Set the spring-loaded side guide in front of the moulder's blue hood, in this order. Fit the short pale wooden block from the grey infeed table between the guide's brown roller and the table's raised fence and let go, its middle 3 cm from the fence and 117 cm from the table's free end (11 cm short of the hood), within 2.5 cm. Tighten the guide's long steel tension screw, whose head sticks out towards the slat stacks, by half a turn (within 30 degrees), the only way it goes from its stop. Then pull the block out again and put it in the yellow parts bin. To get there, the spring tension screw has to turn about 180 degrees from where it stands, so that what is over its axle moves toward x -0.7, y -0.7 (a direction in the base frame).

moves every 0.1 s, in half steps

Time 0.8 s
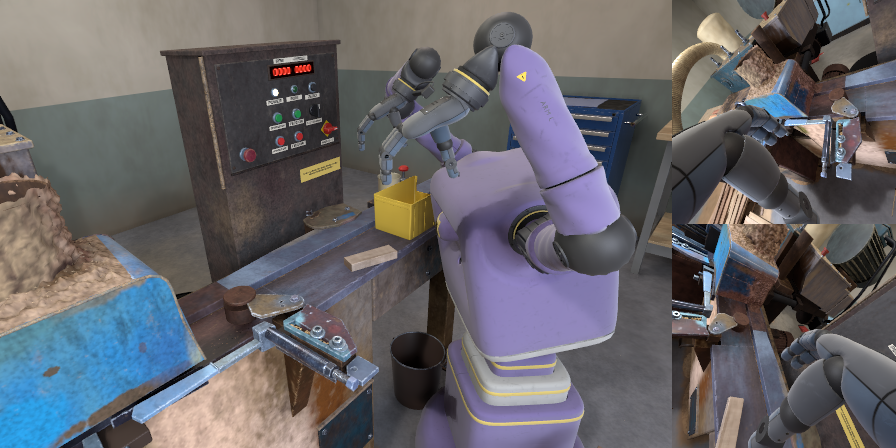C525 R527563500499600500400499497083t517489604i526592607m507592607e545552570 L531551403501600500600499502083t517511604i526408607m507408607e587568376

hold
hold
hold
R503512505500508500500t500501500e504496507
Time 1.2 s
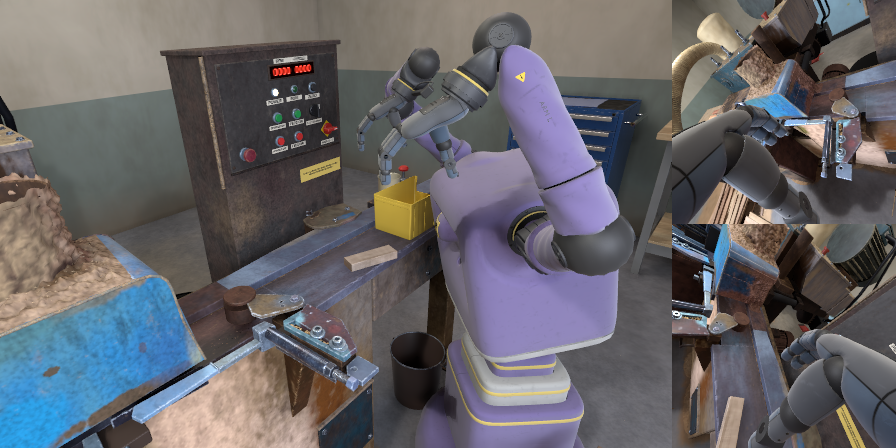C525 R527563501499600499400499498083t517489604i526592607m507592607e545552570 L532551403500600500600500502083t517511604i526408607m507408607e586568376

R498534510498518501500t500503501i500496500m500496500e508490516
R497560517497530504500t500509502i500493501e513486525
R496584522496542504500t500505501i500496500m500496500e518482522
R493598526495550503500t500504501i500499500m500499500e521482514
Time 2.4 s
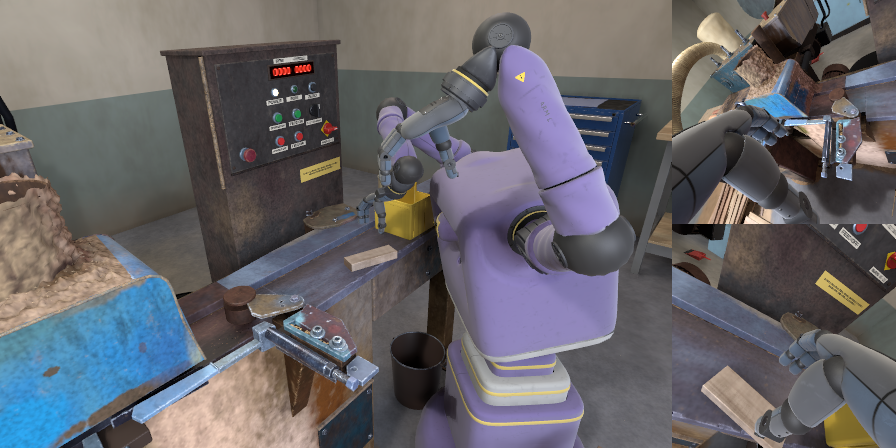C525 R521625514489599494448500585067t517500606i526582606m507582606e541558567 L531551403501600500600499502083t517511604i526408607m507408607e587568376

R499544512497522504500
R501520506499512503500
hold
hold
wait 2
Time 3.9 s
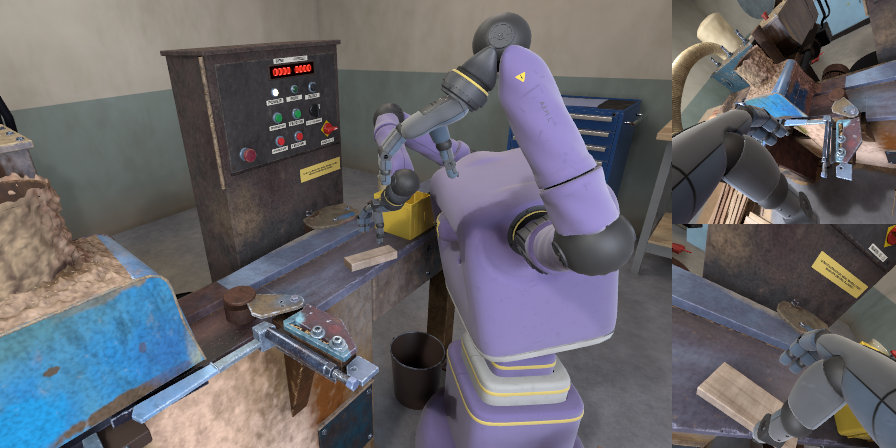C525 R520631515487599494455500589070t517498605i526583606m507583606e538562565 L531551403500600500600500502083t517511604i526408607m507408607e587568376

R496544496499502498500
R496550497
R496548497
R499542498
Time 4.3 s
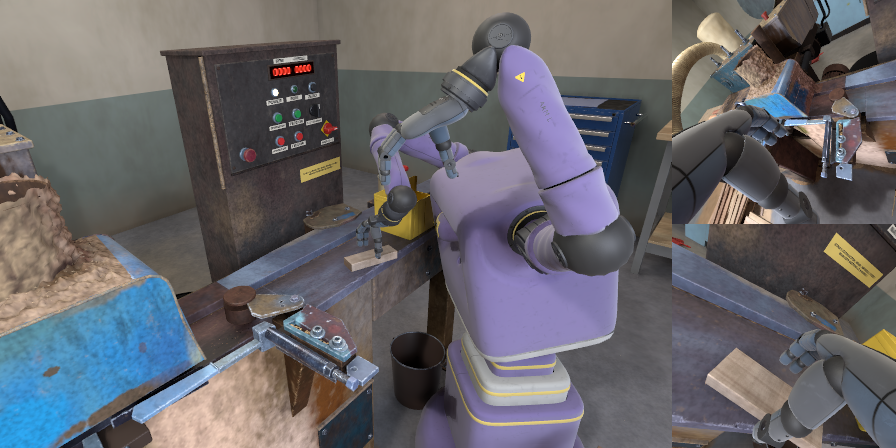C525 R519642514488599494456500590070t517498605i526583606m507583606e535568562 L531551403501600500600499502083t517511604i526408607m507408607e587568376

R502534499t500502500i500499500m500499500
R503524501t500511501i500492501m500495501
R502516504t500504500i500496500m500496500
R502506504t500514500i500489500m500494500
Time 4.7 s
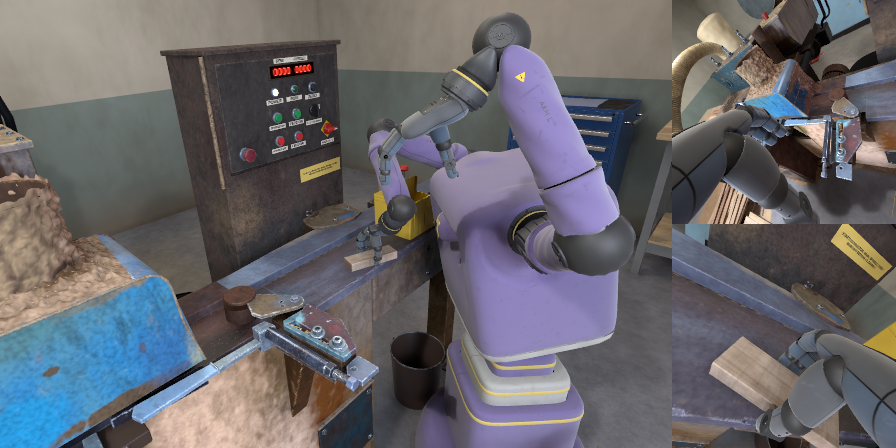C525 R519648514488599494456500590059t517504606i526579607m507579607e533572560 L531551403501600500600499502083t517511604i526408607m507408607e587568376

Rt500498500i500499500m500499500
R503498501t500503500i500495500m500495500
Rt500502500m500498500
Rt501516499i500488499m500494500
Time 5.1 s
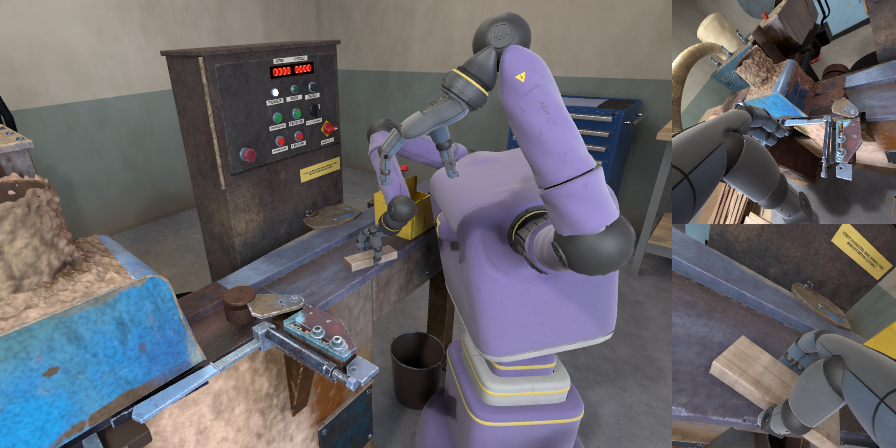C525 R519648514488599494456500590049t517509606i526574606m507574606e533572560 L531551403500600500600500502083t517511604i526408607m507408607e587568376

Rt500502500i500497500m500498500
Rt500512498i500489498m500494499
R501496502t501525494i500480495m500489498
R501492502t503535489i500474492m500486497
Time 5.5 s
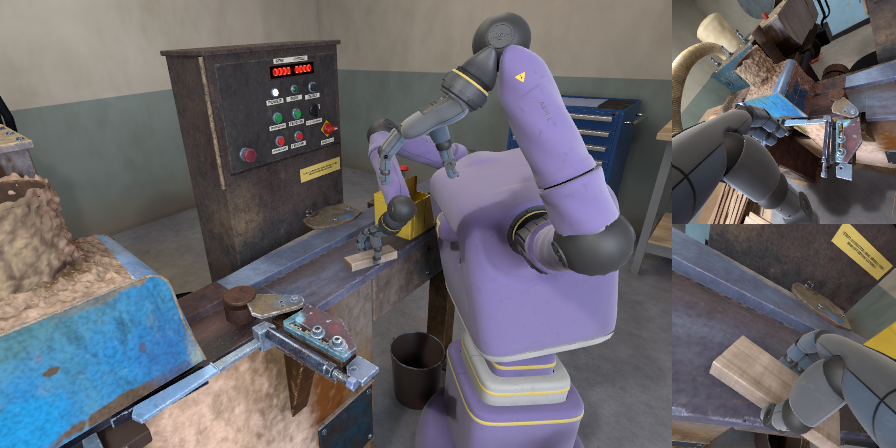C525 R519648514488599494456500590042t517513606i526570606m507570606e533572560 L531551403501600500600499502083t517511604i526408607m507408607e587568376

R501484502e505488502
R504476503t503537488i500471491m500483497
R504476503t503536488
R501480502
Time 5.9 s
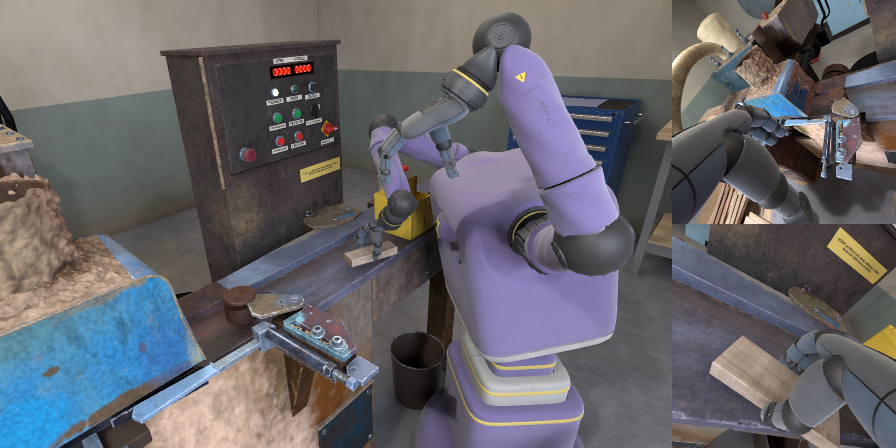C525 R519644514488599494456500590041t517513606i526570606m507570606e534569561 L532551403500600500600500502083t517511604i526408607m507408607e587568376

R501486502
hold
hold
hold
R487498497500498500500
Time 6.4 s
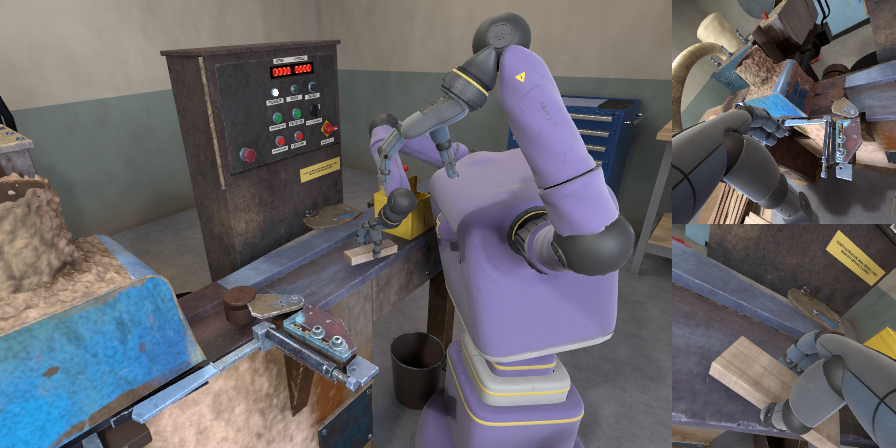C525 R519643514488599494456500590041t517512606i526569607m507569607e535568561 L531551403501600500600499502083t517511604i526408607m507408607e587568376

R468498489500492500500t504538487i500473491
R445498479500486500500
R423498471498482501500
R411498469498478501500
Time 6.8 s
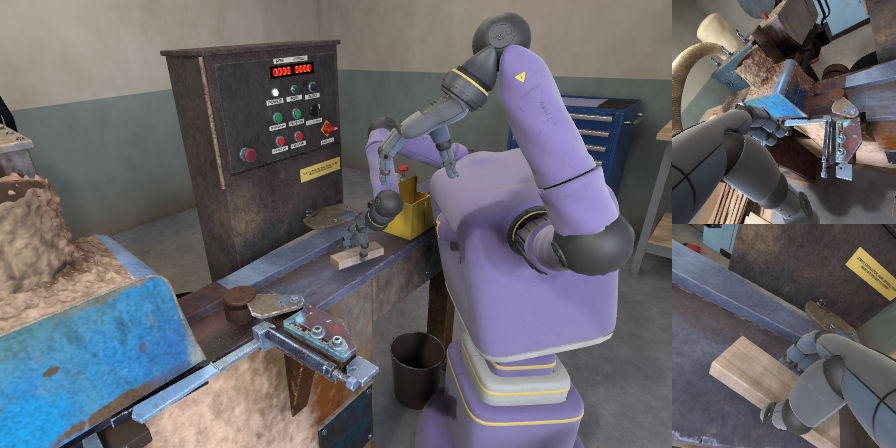C525 R507643509489599493447501585041t517512606i526569607m507569607e533571560 L531551403500600500600500502083t517511604i526408607m507408607e587568376

R407498466500476500500e486536485
R406498464501476502500e481556489
R406498464499476503500e478572487 L503500505
R417504468498480501500e481576485 L496508515496502502500
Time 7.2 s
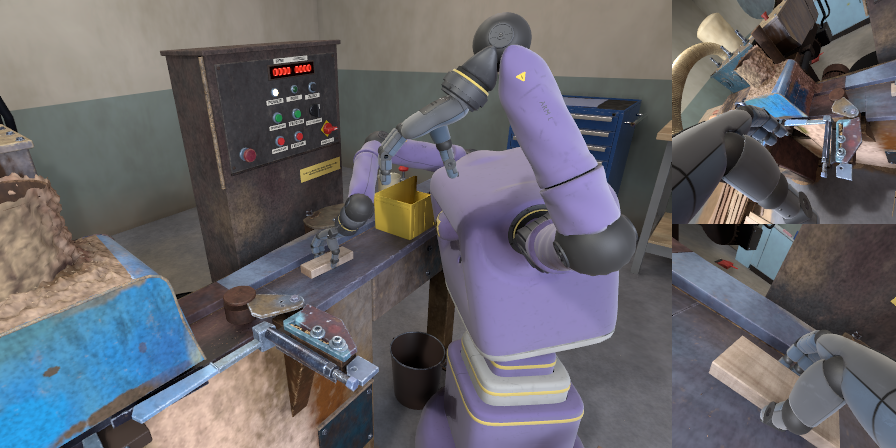C525 R485643501491599491433500574041t517512606i526569607m507569607e530582557 L532551403500600500600500502083t517511604i526408607m507408607e587568375

R433510473498484501500t503535489i500474492m500485497e487564475 L488518530493504504500t500499500
R458514479t503529492i500478494m500488498e495554476 L481536556489508505500t500493502i500505501m500503501
R479516484499496503500t502521496i500484497m500491499e497546481 L475552575484512508500t500497501i500503500m500503500
R491514491t500507499i500495499m500497499e498536487 L470562587482514509500
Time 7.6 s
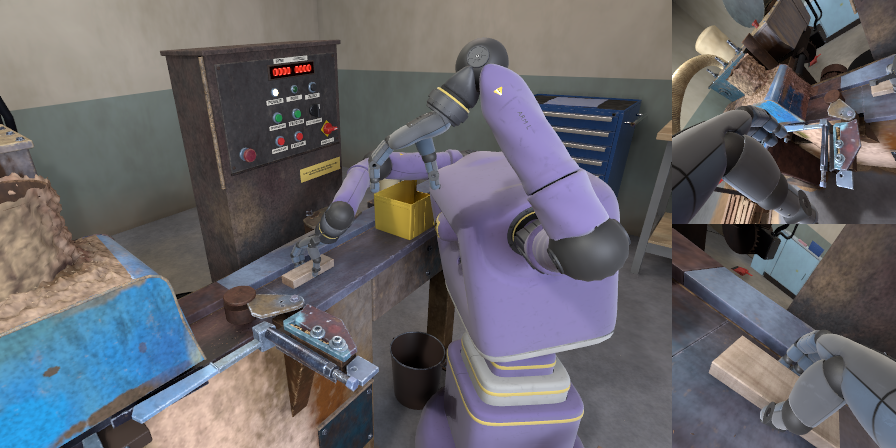C525 R474646496491599490428501569042t517512606i526570607m507570607e528594553 L527559414496600492600503496081t517507605i526411607m507411607e585570375

R496506496t500499500i500501500m500501500e500524491 L465564591482514509500t500499500i500502499m500502499
R499490498t500497500i500503500m500503500e501512497 L465566591480514510500t500493501i500503500m500501500
R503476501t500499500e499504498 L466566593480514510500t500498500m500503500
R504450507t500497500i500504500m500504500e498496505 L466566593482514509500t500491502i500508501m500504501
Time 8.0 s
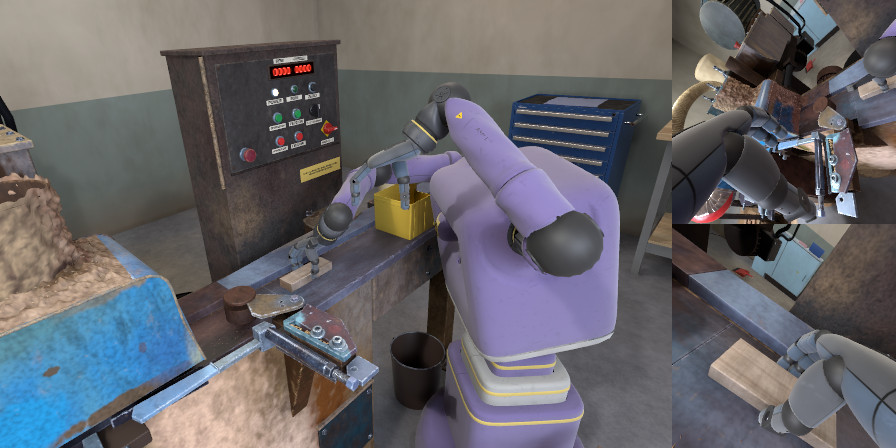C525 R474645495491599490427500569048t517509606i526572607m507572607e528597552 L519575433488597478598509484074t517503606i526413607m507413607e577569379

R505428515t500487499i500512500m500512500e499480512 L465566591482516509500t500501500i500503500m500503500
R511414530t500489500i500508500m500508500e499466530 L465568591480516510500t500494501i500504500
R517406547t500493500e499450543 L466566593480514510500t500504499i500499500m500499500
R521402561e506432557 L466566593482514509500t500496500i500504500m500502500
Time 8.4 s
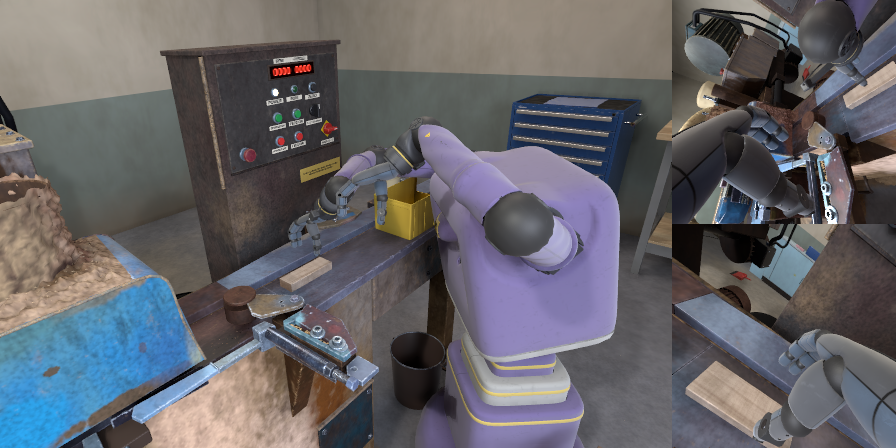C525 R476628501491599490427500569067t517498606i526581607m507581607e527589559 L511590453478592466595512472068t517500607i526417607m507417607e564565389

R523398569t500501500e516418564 L467568590482514509500t500504499i500499500m500499500
R525400572e525416564 L467568590480514510500
R528402573e530424561 L467568590480514510500
R530404574e542422562 L467568590481516512500
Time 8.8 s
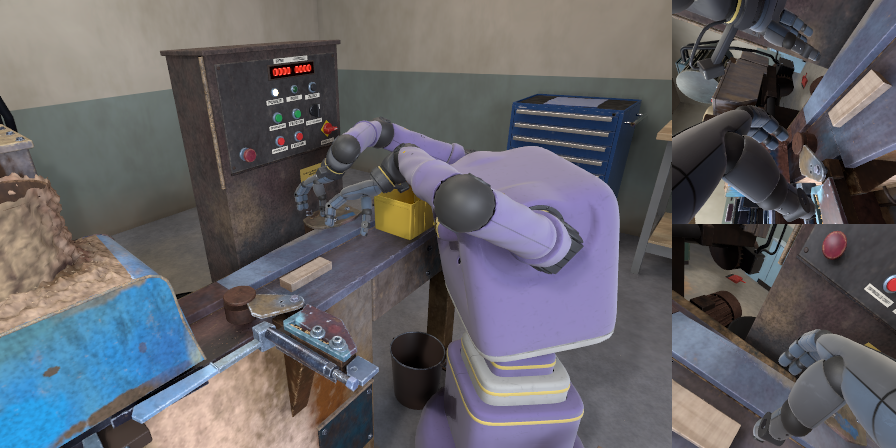C525 R481606516490599490427500569066t517499606i526581607m507581607e533571574 L504606472468584456591514460071t517503606i526416607m507416607e550564407

R535410574e553420561 L466570589480516510500
R538412572e554432558 L466566589482514509500
R538420568e553446552 L468566588482514509500
R529442553e538466537 L468566583482514509500
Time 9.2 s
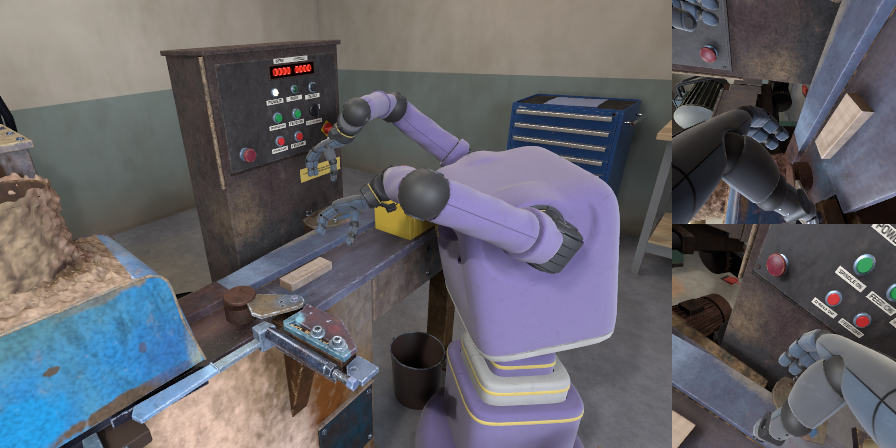C525 R489588532490599489427500569066t517499606i526581607m507581607e545555587 L496621492457575449584513448072t517503606i526416607m507416607e539569429

R519462533 L469560576483514511500
R510480515 L478546558488510508500
L488528535493506504500
L496510515496504502500
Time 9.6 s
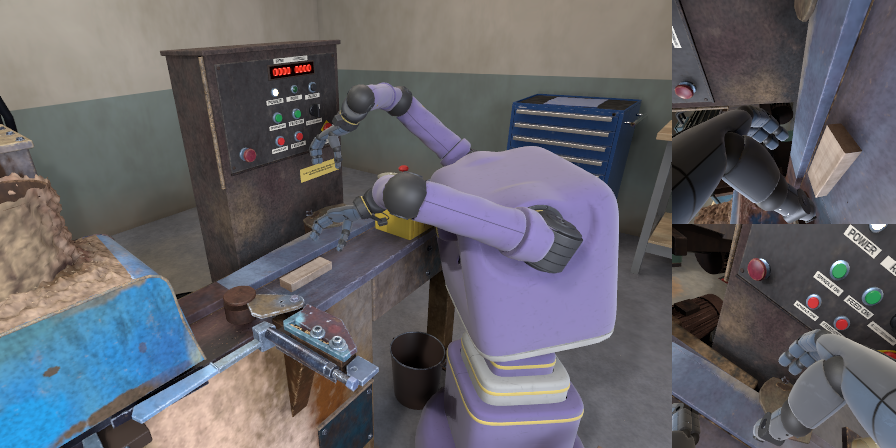C525 R492583537491599489427501569066t517499606i526581607m507581607e549553591 L490632505449567446580512441072t517503606i526416607m507416607e534575444

hold
hold
hold
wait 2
R503498496 L503494496
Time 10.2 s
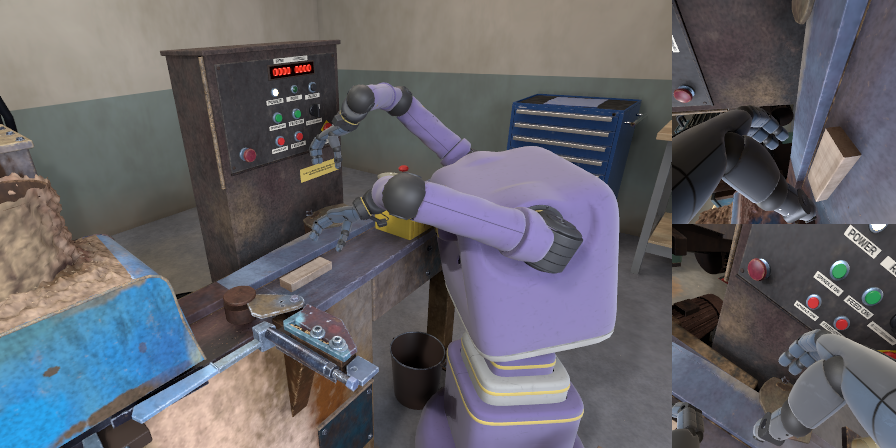C525 R491583537491599490427501569066t517499606i526581607m507581607e549553591 L490632506449567446579512440072t517503606i526416607m507416607e534576444

hold
hold
R504498498
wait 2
L501506502
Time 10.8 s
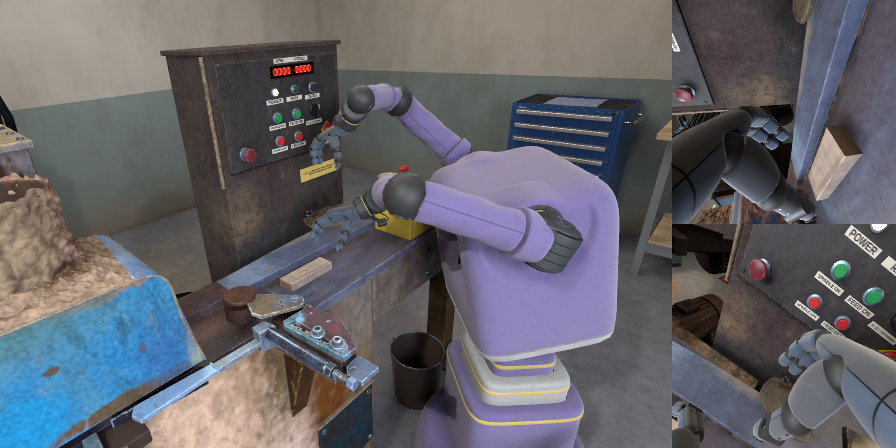C525 R492583536491599490427501569066t517499606i526581607m507581607e549553591 L490632505449567446579512440072t517503606i526416607m507416607e534576444

L497516504
L492532506
L488542508
L489546510
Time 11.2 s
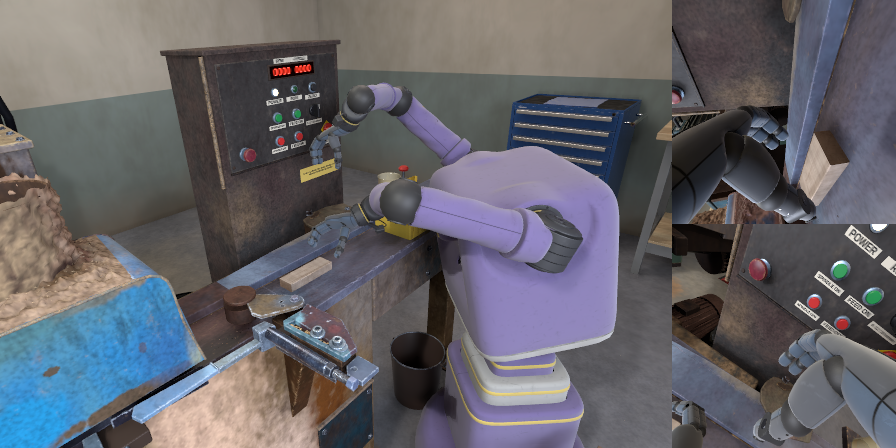C525 R492583536491599490427500569066t517499606i526581607m507581607e549553591 L488639507449567446579512440072t517503606i526416607m507416607e533580446

L491544509t500499500m500499500
L496536504t500491501i500506500m500503500e490540507
L500526500t500496500i500504500m500504500e491538500
L501516497i500504500m500504500
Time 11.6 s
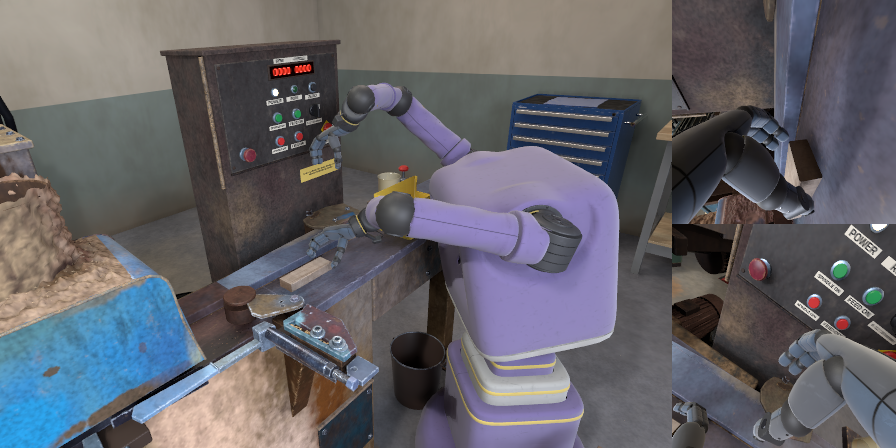C525 R492583536491599490427501569066t517499606i526581607m507581607e549553591 L487647508449567446579512440064t517498606i526419607m507419607e531588448

Lt500499499i500504500m500504500
L502500499t500498500i500504500m500504500
Lt500491500i500510500m500510500
Lt500495501i500503500m500502500
